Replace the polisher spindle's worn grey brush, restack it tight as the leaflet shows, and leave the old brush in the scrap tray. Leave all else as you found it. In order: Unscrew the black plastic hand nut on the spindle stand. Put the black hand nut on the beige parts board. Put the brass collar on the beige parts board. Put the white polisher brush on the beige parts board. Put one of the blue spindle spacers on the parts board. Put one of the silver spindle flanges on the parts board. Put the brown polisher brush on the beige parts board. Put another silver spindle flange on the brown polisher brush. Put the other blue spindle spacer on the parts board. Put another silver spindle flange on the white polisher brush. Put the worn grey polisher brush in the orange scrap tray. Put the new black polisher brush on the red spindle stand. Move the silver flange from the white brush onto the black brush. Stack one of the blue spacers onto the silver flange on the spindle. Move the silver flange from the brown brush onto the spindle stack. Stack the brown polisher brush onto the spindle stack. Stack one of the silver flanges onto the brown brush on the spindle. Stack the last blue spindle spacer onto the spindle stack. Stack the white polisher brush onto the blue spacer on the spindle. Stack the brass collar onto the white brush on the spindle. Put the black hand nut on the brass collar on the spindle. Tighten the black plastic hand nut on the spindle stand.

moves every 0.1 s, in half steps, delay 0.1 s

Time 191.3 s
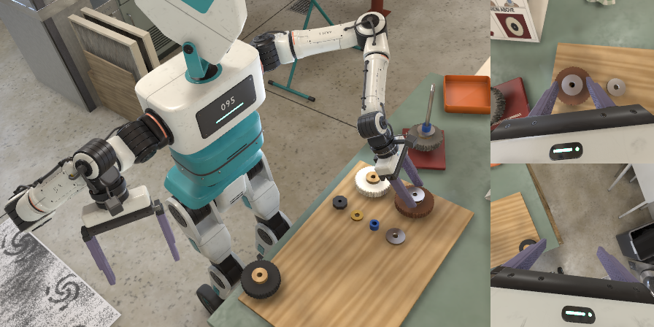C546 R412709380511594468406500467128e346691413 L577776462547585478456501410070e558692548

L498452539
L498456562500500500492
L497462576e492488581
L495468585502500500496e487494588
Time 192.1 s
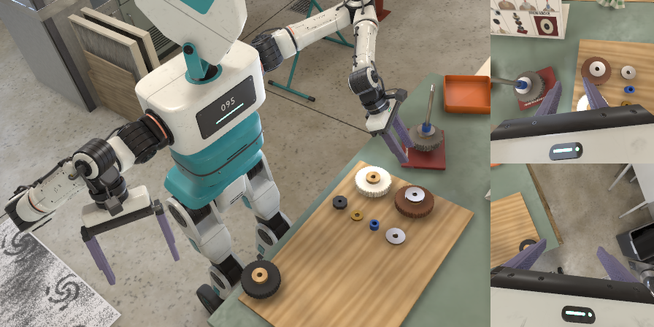C546 R412708380511594468406500467128e346691413 L575759490547585477455500411054e554690580

L500476582
L506480578
L517490572
L525498564
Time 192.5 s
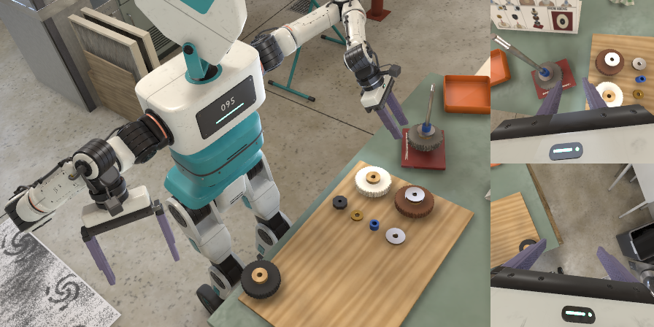C546 R412709380511594468406500467128e346691413 L575754508548585477456501410051e546699598

L532504557
L534508548
L536514536
L535516523
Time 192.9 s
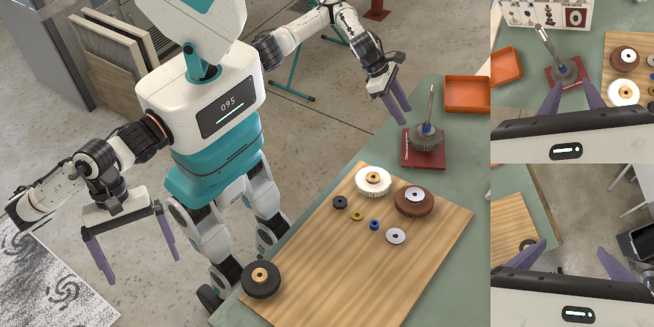C546 R412709380511594468406500467128e346691413 L582754520547585477456501410051e538707609

L538518505
L539520492
L538518484500500500500
L536516485
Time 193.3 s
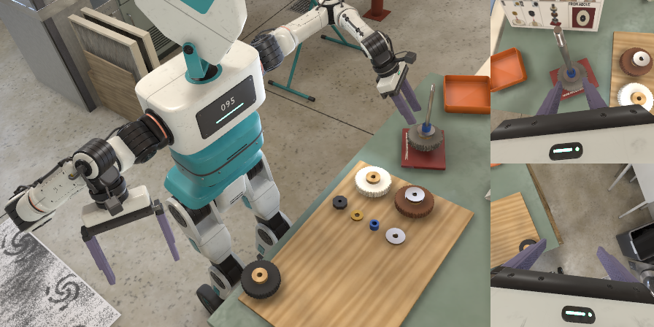C546 R412709380511594468406500467128e346691413 L590758522547585478456501410051e538707609

L532516485
L526518487
L516518491
L509516496
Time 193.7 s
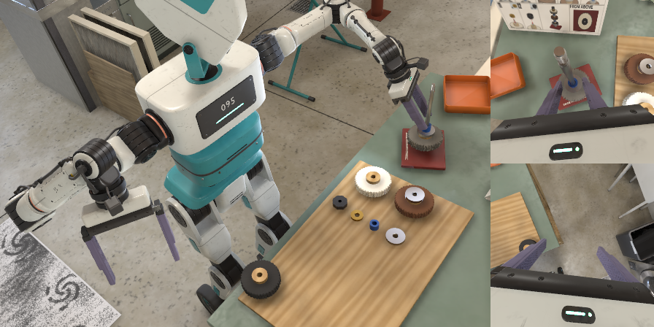C546 R412709380511594468406500467128e346691413 L597762519547585478456501410051e541704605

L504516499
L500516500
L500512500
L500506500
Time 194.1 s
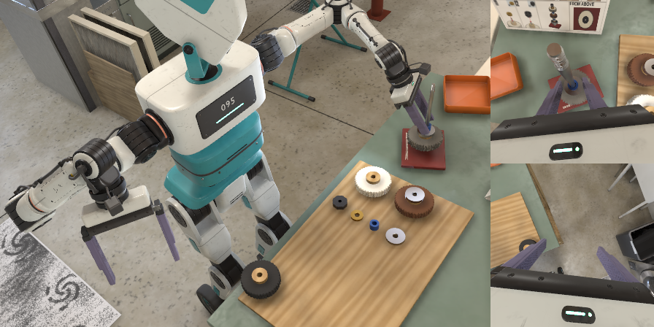C546 R412709380511594468406500467128e346691413 L598766519547585478456501410051e542704604

L500502500
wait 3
L500500500500500500494
hold
hold
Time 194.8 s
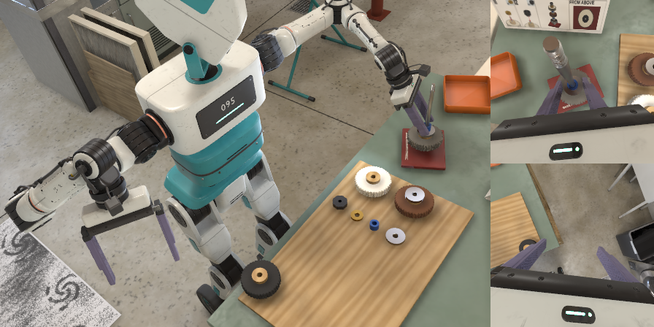C546 R412709380511594468406500467128e346691413 L598767518547585478456501410051e542704604

L500500500500500500494
hold
L500500500500500500494
hold
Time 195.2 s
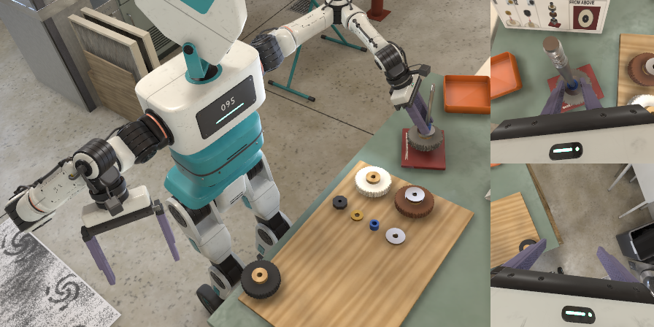C546 R412709380511594468406500467128e346691413 L598767518547585478456501410039e542704604

L500500500500500500494
hold
L500500500500500500494
hold
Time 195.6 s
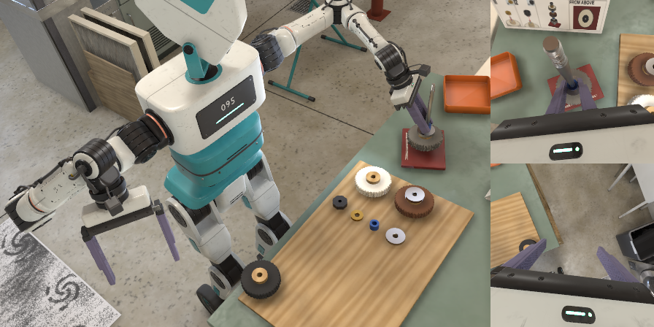C546 R412709380511594468406500467128e346691413 L598767518547585478456501410027e542704604

L500500502500500500494
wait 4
L500496500
L500492500
L500486500
